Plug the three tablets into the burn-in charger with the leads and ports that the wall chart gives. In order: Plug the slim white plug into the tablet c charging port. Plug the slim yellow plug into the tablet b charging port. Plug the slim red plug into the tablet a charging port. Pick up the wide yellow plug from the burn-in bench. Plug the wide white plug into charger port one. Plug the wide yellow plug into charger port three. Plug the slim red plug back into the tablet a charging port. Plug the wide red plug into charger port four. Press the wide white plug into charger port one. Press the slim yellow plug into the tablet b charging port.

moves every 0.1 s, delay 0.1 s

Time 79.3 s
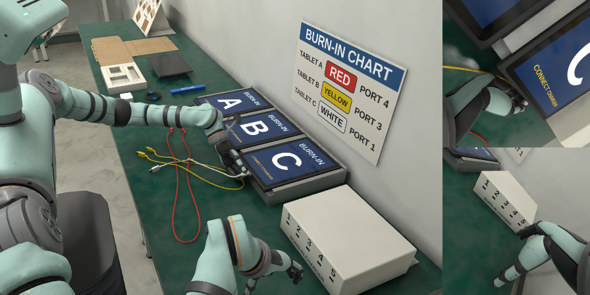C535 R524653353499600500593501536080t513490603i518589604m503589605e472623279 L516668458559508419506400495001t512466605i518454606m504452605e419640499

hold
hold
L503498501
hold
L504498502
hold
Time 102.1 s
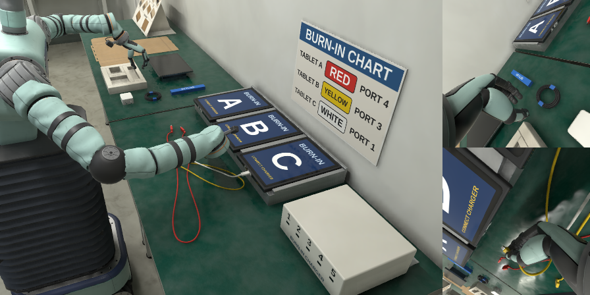C535 R487664496477504597497600495000t515531605i518544606m508545604e435627418 L416645608500600500402500482020t513477604i518445605m503444605e328613641

R511505504496500502500
R509504504496500502500
R508503504497500502500
R507501503497500501500
R505501503497500501500
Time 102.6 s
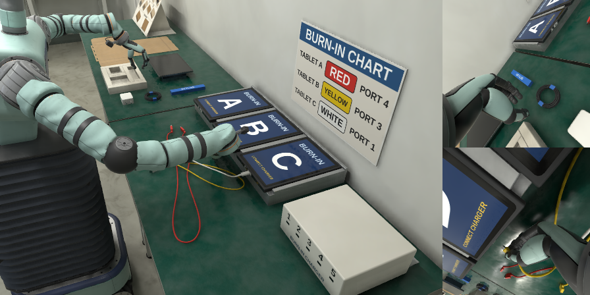C535 R493667499476509597493599489000t515531605i518544606m507545604e440627425 L416645608500600500402500482020t513477604i518445605m503444605e328613641

R504500502497500501500
R503498502
R502498501499500500500
hold
hold
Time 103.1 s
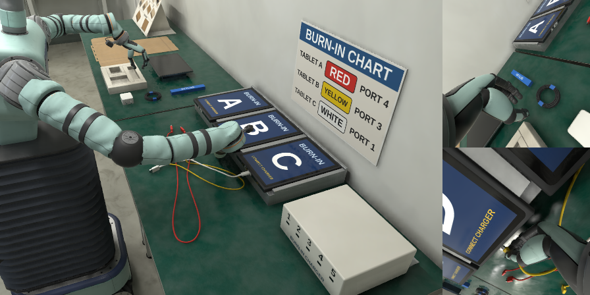C535 R496668500476512596492599485000t515531605i518544606m507545604e442626429 L416645608500600500402500482020t513477604i518445605m503444605e328613641

hold
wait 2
R498499500502500498500
R498499500504500495500
R498499499505500493500
R498499499505500493500
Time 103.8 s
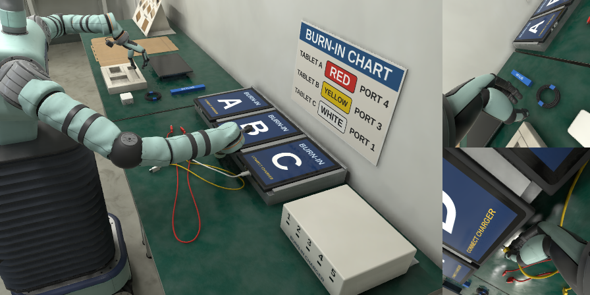C535 R495668500476510597497599489000t516531605i518544606m507544604e440627427 L416645608500600500402500482020t513477604i518445605m503444605e328613641

R499499499505500493500
R499499500505500494500
hold
hold
R499498499
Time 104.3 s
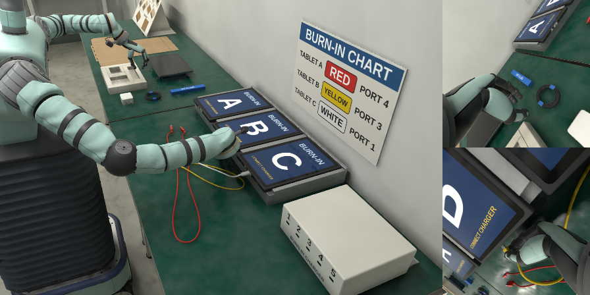C535 R495668500477506597506600496000t516531605i518544606m507544604e438629425 L416645608500600500402500482020t513477604i518445605m503444605e328613641

hold
Rt504534480i497478488m497489494
R499498500
R500497500
R501497501t503534481m499491496
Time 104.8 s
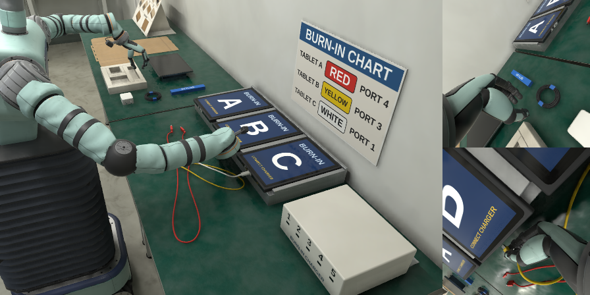C535 R495668500477506597506600496000t517532604i518545606m505543604e438629425 L416645608500600500402500482020t513477604i518445605m503444605e328613641

R501498501
R502499501
R502498501
R503498501
hold
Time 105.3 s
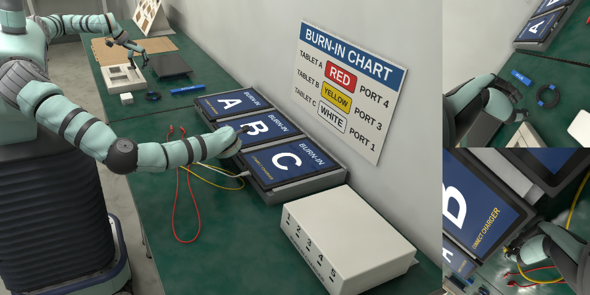C535 R496668500477506597506600496000t516532604i519545606m505544605e439629426 L416645608500600500402500482020t513477604i518445605m503444605e328613641

hold
R501498501
hold
hold
R502499501
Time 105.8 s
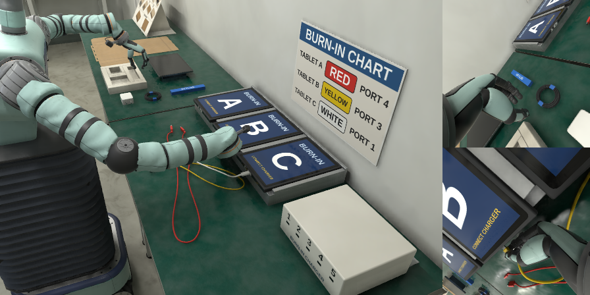C535 R497668500477506597506600496000t515532604i519545606m505544605e439629427 L416645608500600500402500482020t513477604i518445605m503444605e328613641

R503499502
R503498502
R503497502
R504497503
hold
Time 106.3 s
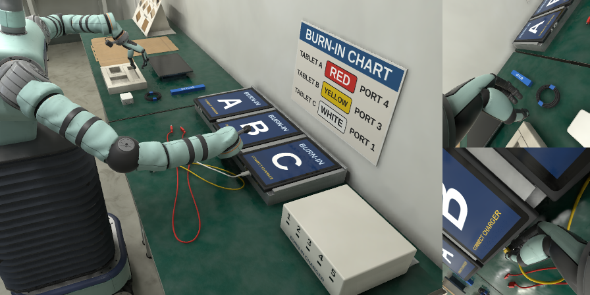C535 R498668500476506597506600496000t514532604i518545606m505544605e440629428 L416645608501600500402501482020t513477604i518445605m503444605e328613641

hold
hold
R501498501
hold
Rt504533481m499490494
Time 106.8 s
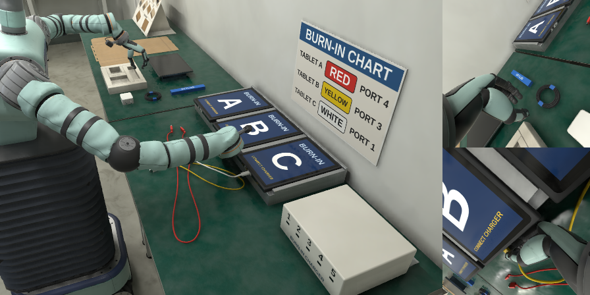C535 R498668501477506597506600496000t515532604i518545606m505544605e440629429 L416645608501600500402501482020t513477604i518445605m503444605e328613641

R502497501
hold
R502498502
Rm500491495
R502498501
hold
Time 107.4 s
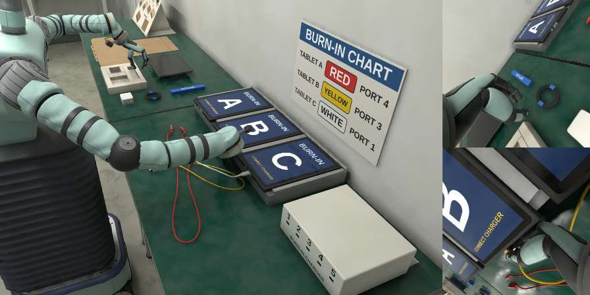C535 R498668501477506597506600496000t513532604i518545606m503545605e440629429 L416645608501600500402501482020t513477604i518445605m503444605e328613641

Rm501492496
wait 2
R501498501
R499498500
R498498499
R497498499
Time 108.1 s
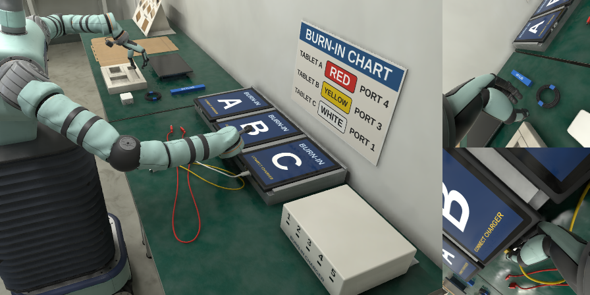C535 R498668501477506597506600496000t513532604i518545606m502545605e440629429 L416645608500600500402500482020t513477604i518445605m503444605e328613641

R496498499
R496498499
hold
hold
R498498499t502533481
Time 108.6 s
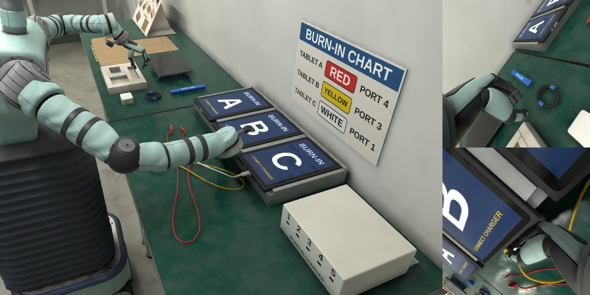C535 R498668501477506597506600496000t515532604i519545606m502545605e439629427 L416645608500600500402500482020t513477604i518445605m503444605e328613641

hold
R498498499t501526488i497482492m502493497
Rt500509497i499494498m501498499
Rt500499500i500500499m499500500
Rt500499500i500501500m499501500
Rt500498499i500501499m499502499
Rt500498499i500502499m500502499
Rt499495499i500506499m500506499
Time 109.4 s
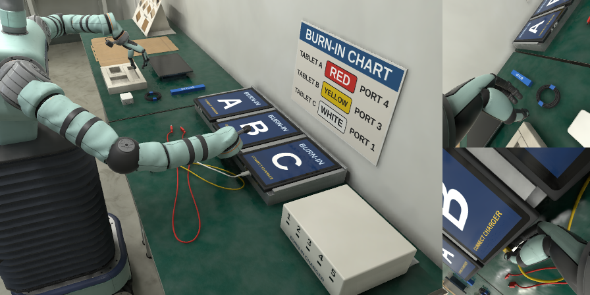C535 R497668500477506597506600496005t515529605i519547606m502547605e439629427 L416645608500600500402500482020t513477604i518445605m503444605e328612641

Rt499492500i499511499m501509500
Rt498494501i499508500
Ri499504500m501504501
hold
R499498499m501500500
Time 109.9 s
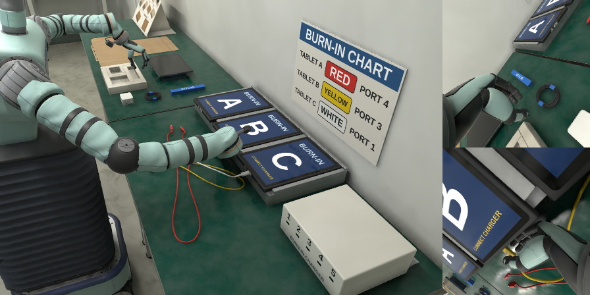C535 R497668500477506597506600496022t513522605i518557605m503556605e439629427 L416645608500600500402500482020t513477604i518445605m503444605e328613641

R499498498
R500498495t500501500
R501498491
R501497488
R501496488
R501492490
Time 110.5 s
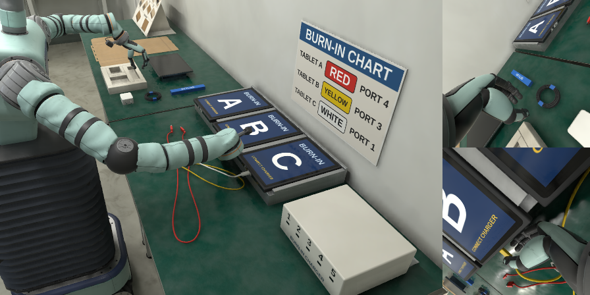C535 R498667497477506597506600496021t513523605i518557605m503556605e439629426 L416645608500600500402500482020t513477604i518445605m503444605e328613641

R500486492
R499479493
R497475495500499499500
R496477498498495494500
R495481500496491488500
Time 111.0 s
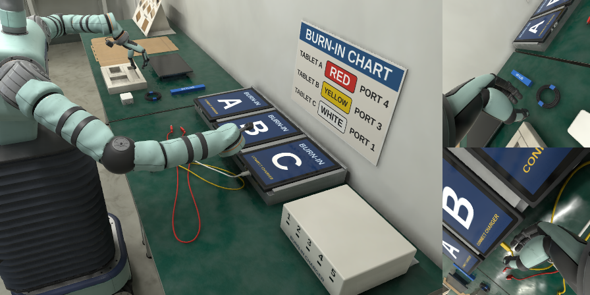C535 R498659493477506597507600496021t513523605i518557605m503556605e439624421 L416645608500600500402500482020t513477604i518445605m503444605e328613641

R494484502495489486500
R493486504495488486500
R492487506496488486500
R491488507496488486500
R491489508495488486500
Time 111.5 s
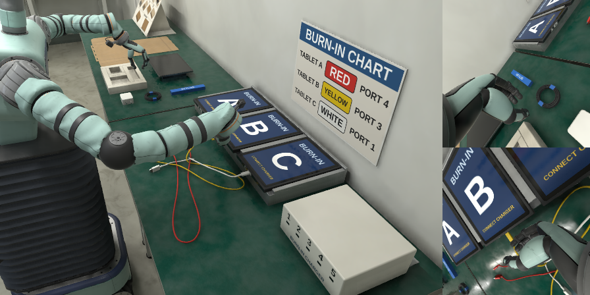C535 R495652494461522589533594491021t513523605i518557605m503556605e439619419 L416645608500600500402500482020t513477604i518445605m503444605e328613641

R490489510495488486500
R488490512495489486500
R487492513495489487500
R488493514496489487500
R488494514496489487500
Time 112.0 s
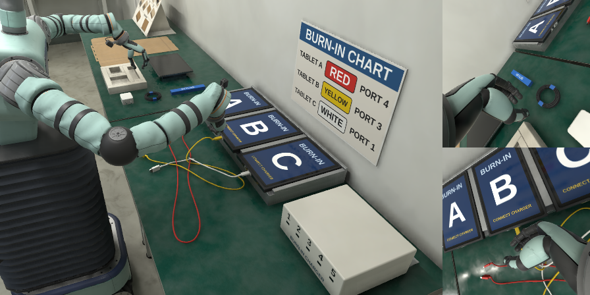C535 R489648500451543576558581492021t513523605i518557605m503556605e440617419 L416645608500600500402500482020t513477604i518445605m503444605e328613641

R487496514496489487500
R486497514496489487500
R486498514495489487500e503505508
R487499515495489487500
R487501516496489487500
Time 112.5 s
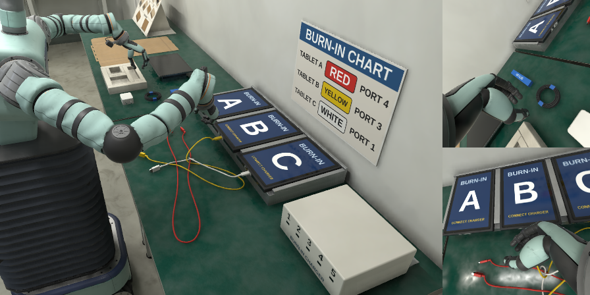C535 R483647507450562561578563500021t513523605i518557605m503556605e442617422 L416645608500600500402500482020t513477604i518445605m503444605e328613641

R487502515496490487500
R487503515496490488500
R487503515496490488500
R487504514496490488500
R488505513496490488500
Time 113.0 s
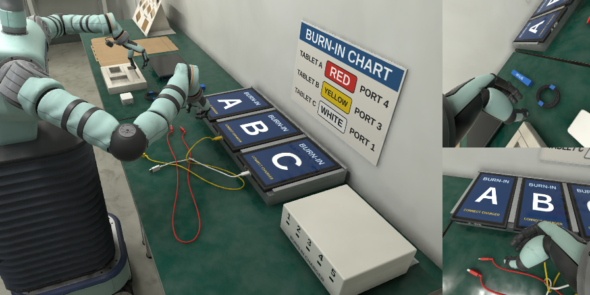C535 R476650516456578545589543513021t513523605i518557605m503556605e443619426 L416645608500600500402500482020t513477604i518445605m503444605e328613641

R489506512496490488500
R489506512496491489500
R489507512496491489500
R490508512497491489500
R491509510497491489500
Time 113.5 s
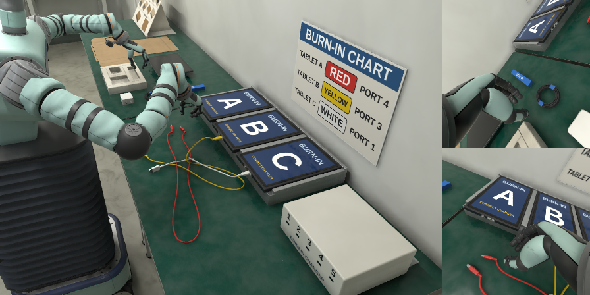C535 R471654523468590531593524527021t513523605i518557605m503556605e444622432 L416645608500600500402500482020t513477604i518445605m503444605e328613641

R492510509496491489500
R492511508496491490500
R491511507497492490500
R492511506497492490500
R494511506497492491500
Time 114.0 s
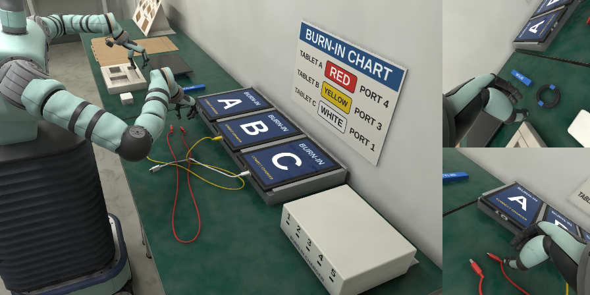C535 R468661528483596520591508542021t513523605i518557605m503556605e444627436 L416645608500600500402500482020t513477604i518445605m503444605e328613641

R496512505498495493500
R497513503499497496500
R497513502
R497511502
R498506501
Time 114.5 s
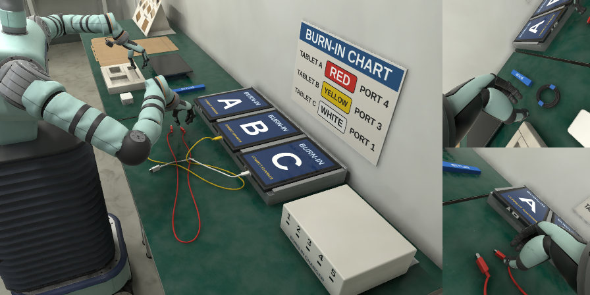C535 R466668531491598515587500550021t513523605i518557605m503556605e442632438 L416645608500600500402500482020t513477604i518445605m503444605e328613641

hold
R499499499
hold
R499499499
R500504500500499500500
R500509501500498500500
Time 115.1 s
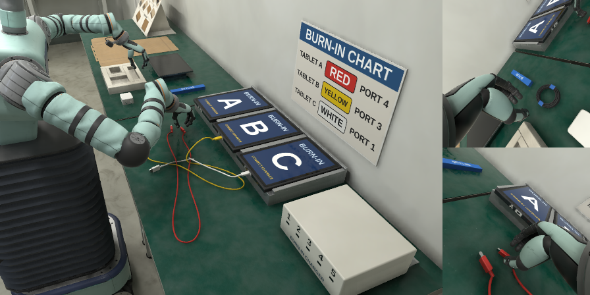C535 R466672531491598515586500550021t513523605i518557605m503556605e441634439 L416645608500600500402500482020t513477604i518445605m503444605e328613641

R500511501500497499500
R500510500500497499500
R499505499
hold
hold
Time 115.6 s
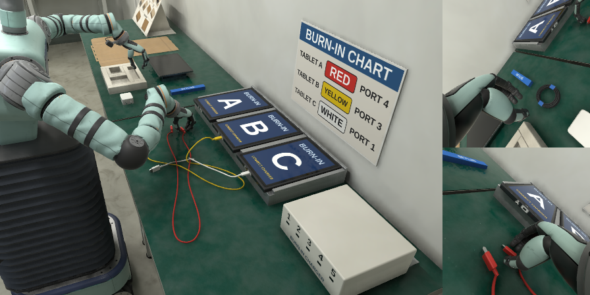C535 R466676532491599515585499553021t513523605i518557605m503556605e440636439 L416645608500600500402500482020t513477604i518445605m503444605e328613641

Rm500500501
Rt500504500i500498501m500498501
Rt500506499i500496500m500496500
Rt500506500i500495500m500495500
Rt500505500i500493500m500495500
Rt500504500m500495500
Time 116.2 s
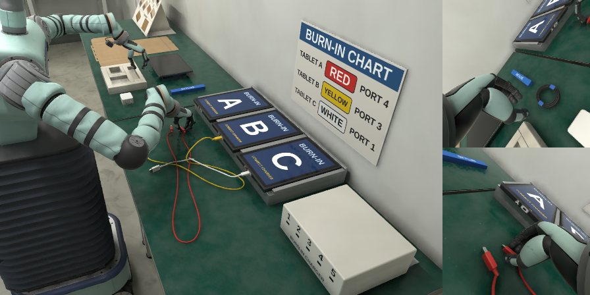C535 R466676532492599515585499553010t513529605i518552606m504552605e440636439 L416645608500600500402500482020t513477604i518445605m503444605e328613641

Rt499505500i500494500m500495500
Rt499505500i500493500m500495500
Rt499500500i500495500m500495501
Rt501507497i499494497m500499499
Rt503521491i498486493m500495497
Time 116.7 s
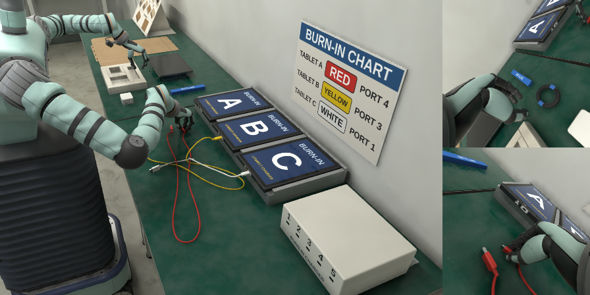C535 R466676532492599515585499553004t512530605i518546606m503547606e440636439 L416645608500600500402500482020t513477604i518445605m503444605e328613641

Rt505533482i498481489m500492494
Rt505534481i499479488m501490495
Ri499478488m501490495
Rt505532482
hold
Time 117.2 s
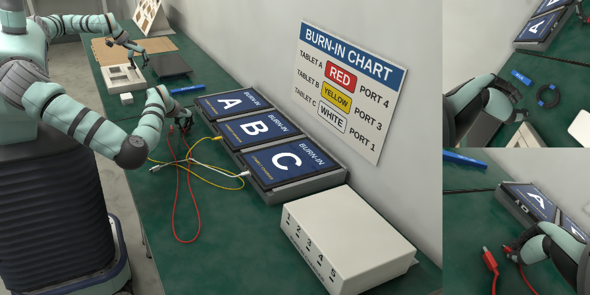C535 R466676532491599515585499553001t512533604i518546605m504547604e440636439 L416645608500600500402500482020t513477604i518445605m503444605e328613641

hold
R500497500
R500494500
R500492499500500501500
R499492499
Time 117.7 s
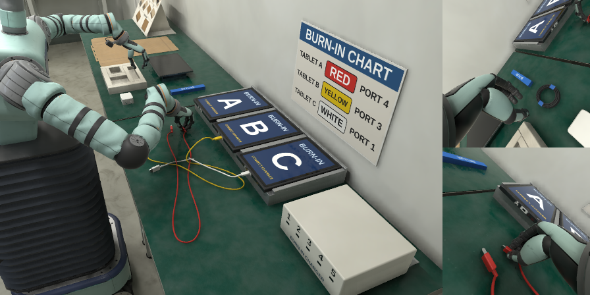C535 R466675532491599515585500553001t512533604i518546605m504547605e440635439 L416645608500600500402500482020t513477604i518445605m503444605e328613641

R500492499501503503500
R500492499502505507500
R500492500503506508500
R500492500503507508500
R500491499503508509500
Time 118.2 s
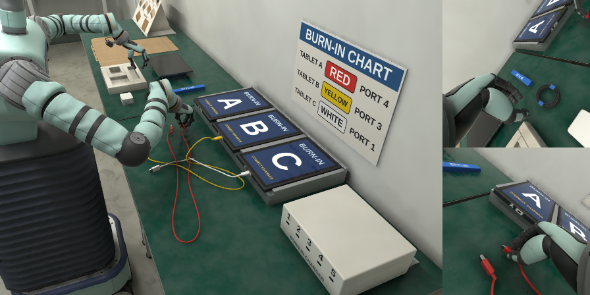C535 R466671532482597519588507547001t512533604i518546605m504547605e441634439 L416645608500600500402500482020t513477604i518445605m503444605e328613641

R500492499503508510500
R500492499503508511500
R500491500503509511500
R501492500504509511500
R501493500504509511500
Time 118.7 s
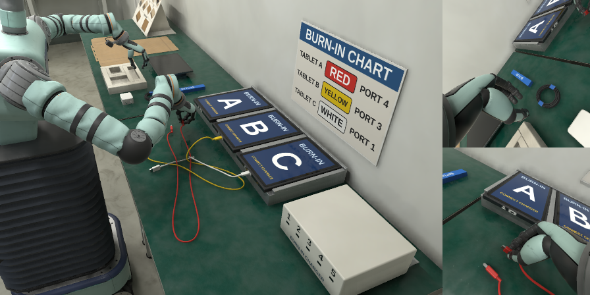C535 R466667532467590529592523533001t512533604i518546605m504547605e443632440 L416645608500600500402500482020t513477604i518445605m503444605e328613641

R500493500504510512500
R499493500504510512500
R499493500504510512500
R499494500504510513500
R499495500504510513500
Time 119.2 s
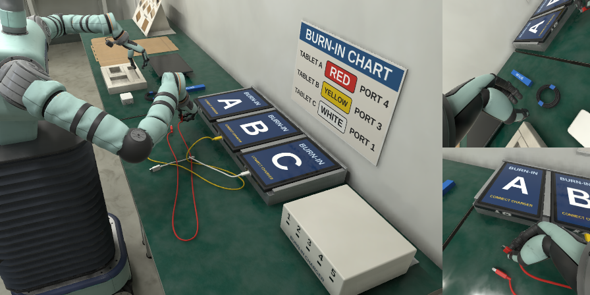C535 R465664533453576545588544517001t512533604i518546605m504548605e443631439 L416645608500600500402500482020t513477604i518445605m503444605e328613641

R499495501504510513500
R499496501504511513500t507531482m500489494
R499496501504511513500
R499497501504511514500
R498498502504511514500
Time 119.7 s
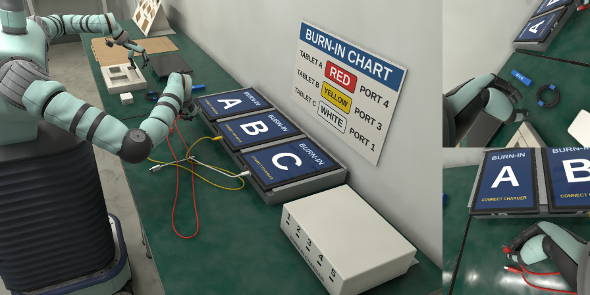C535 R465662535447561559578563505001t512533604i518546605m503547605e443631439 L416645608500600500402500482020t513477604i518445605m503444605e328613641

R498498502505510513500
R499498501505510513500
R499499501504511513500
R498500502504511513500
R498500502504510512500
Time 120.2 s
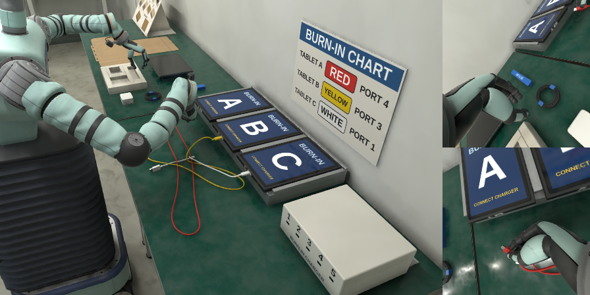C535 R464661537448539576557582496001t513533604i518546605m503547605e441633438 L416645608500600500402500482020t513477604i518445605m503444605e328613641

R498500502504510512500
R499500502504510512500
R499501502504509511500
R499501502504509511500
R498501502503509511500
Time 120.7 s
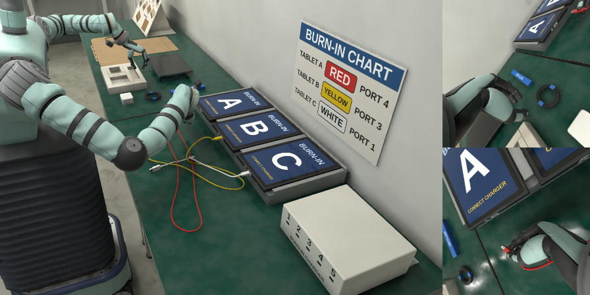C535 R464662539455524586538592494001t513533604i518546605m503547605e440636437 L416645608500600500402500482020t513477604i518445605m503444605e328613641

R499501503503508511500
R500502502503508510500e494510503
R499502502503508509500
R498502502503507509500
R499502502503506508500
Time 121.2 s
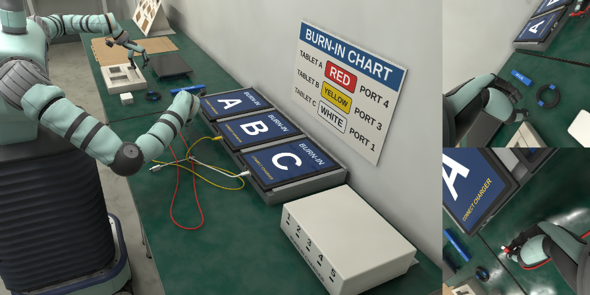C535 R464663541466511593518598495001t513533604i518546605m503547605e437640438 L416645608500600500402500482020t513477604i518445605m503444605e328613641

R500501501503506507500
R499501501502506507500
R499501501502506507500
R499501501502505506500
R499501501502504505500
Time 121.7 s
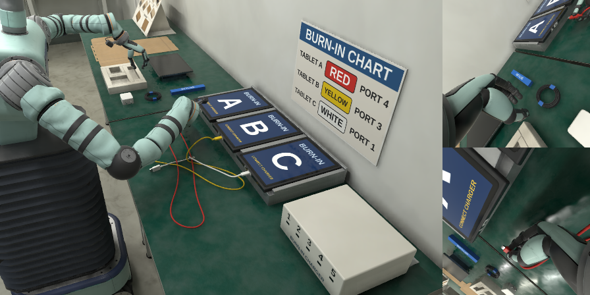C535 R464664542476502597504600499001t513533604i518546605m503547605e435643437 L416645608500600500402500482020t513477604i518445605m503444605e328613641

hold
hold
hold
R503500501499501500500
R508502502498501501500
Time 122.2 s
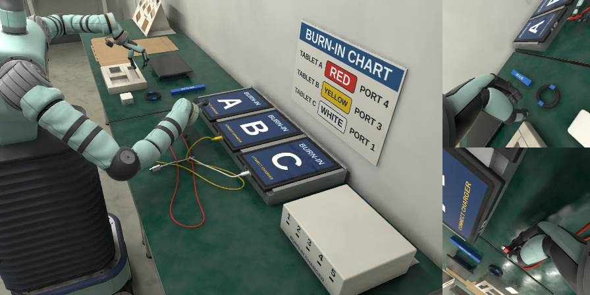C535 R465665543479501598500600500001t513533604i518546605m503547605e434644438 L416645608500600500402500482020t513477604i518445605m503444605e328613641

R512502504497500501500
R514502506496501500500
R514502506496501500500
R514502506497501500500
R512501505497501500500
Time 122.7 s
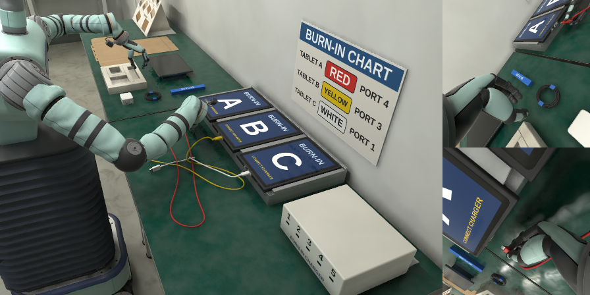C535 R473667546479506598499600493001t513533604i518546605m503547604e438641445 L416645608500600500402500482020t513477604i518445605m503444605e328613641

R509500503
R504499501499501500500
hold
hold
hold
R501498499
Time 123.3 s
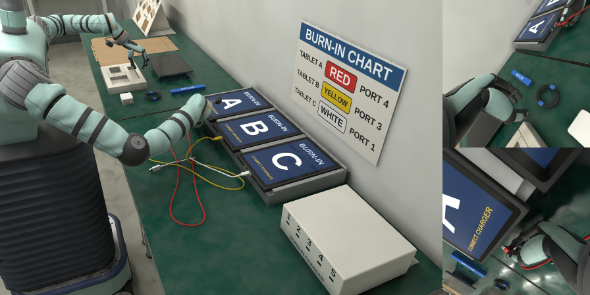C535 R475668547480508598499600491001t513533604i518546605m503547604e439640447 L416645608500600500402500482020t513477604i518445605m503444605e328613641

R502497500
R502497500
R501497500
R502498501
R503498501500500500500
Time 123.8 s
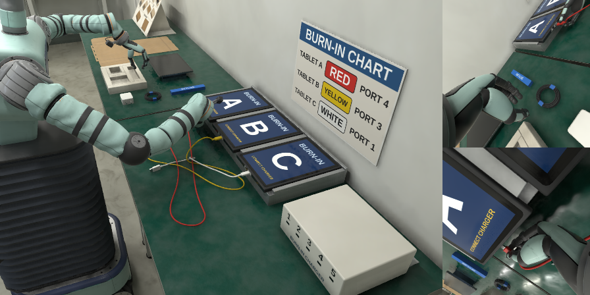C535 R476667547480508598499600491001t513533604i518546605m503547604e440639448 L416645608500600500402500482020t513477604i518445605m503444605e328613641

R503498501
R503498501
R504498501
R504498501
R504498501
